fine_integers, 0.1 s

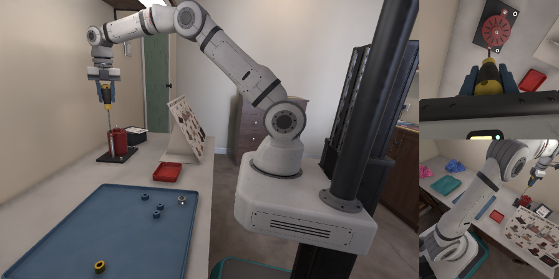R 732 -76 1048, 0 -1 -100, -78 -63 0, 33. Base. Camera 156 613 1164, 19 -93 -31, -97 -22 6
73223,-7565,104807,28279,-13560,47,3332,0,0,0

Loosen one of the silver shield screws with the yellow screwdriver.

73237,-7559,104817,28025,-14078,42,2409,0,0,0
